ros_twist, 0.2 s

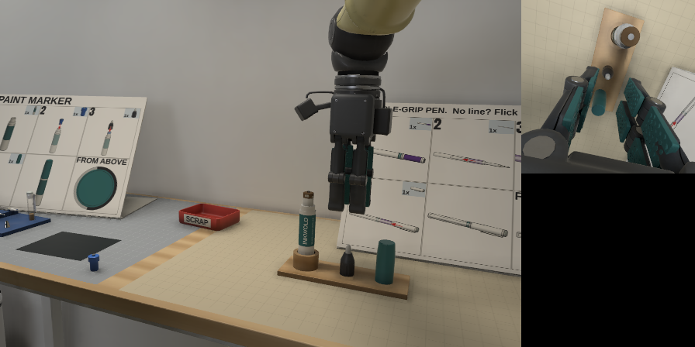R 732 -55 130, 0 0 -100, 86 51 0, 34. Camera 272 -453 269, 59 79 -18, 81 -59 2

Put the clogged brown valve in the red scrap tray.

twist: {linear: {x: 0.001, y: -0.002, z: 0.019}, angular: {x: 0.00, y: 0.00, z: -0.28}}
gripper: {position: 0.034}
